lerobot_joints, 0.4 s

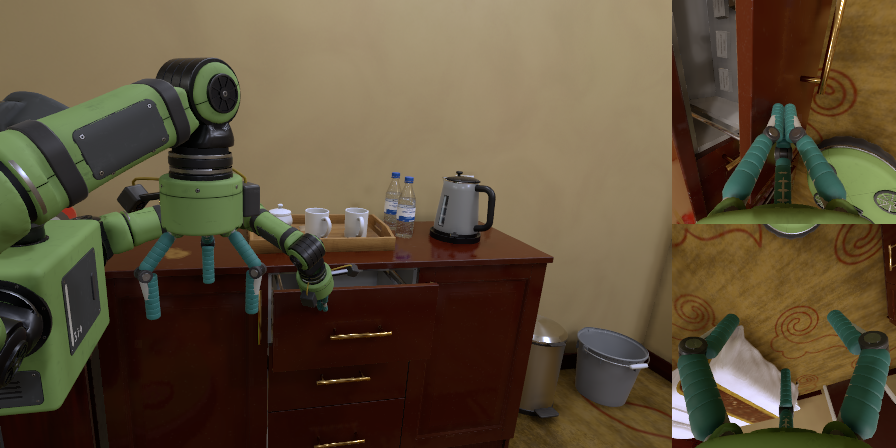R joints 159 53 -119 99 -47 113 -136, 348 -281 438, 0 0 -100, 0 100 0, 102. L joints 103 28 -110 84 71 -92 -94, 597 239 166, 29 49 -82, 54 -79 -28, 2. Torso joints 475. Camera 384 -742 659, 23 94 -26, 97 -22 5
{"right_j1.pos": 159.2, "right_j2.pos": 52.9, "right_j3.pos": -119.1, "right_j4.pos": 98.6, "right_j5.pos": -46.9, "right_j6.pos": 112.8, "right_j7.pos": -136.0, "right_grip.pos": 100, "left_j1.pos": 102.5, "left_j2.pos": 27.7, "left_j3.pos": -110.0, "left_j4.pos": 84.1, "left_j5.pos": 71.2, "left_j6.pos": -91.9, "left_j7.pos": -94.1, "left_grip.pos": 2, "t1.pos": 475.4}

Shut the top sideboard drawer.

{"right_j1.pos": 159.1, "right_j2.pos": 52.7, "right_j3.pos": -119.1, "right_j4.pos": 98.5, "right_j5.pos": -46.9, "right_j6.pos": 112.8, "right_j7.pos": -136.0, "right_grip.pos": 100, "left_j1.pos": 103.4, "left_j2.pos": 39.4, "left_j3.pos": -111.5, "left_j4.pos": 85.8, "left_j5.pos": 67.8, "left_j6.pos": -87.9, "left_j7.pos": -102.4, "left_grip.pos": 0, "t1.pos": 475.3}
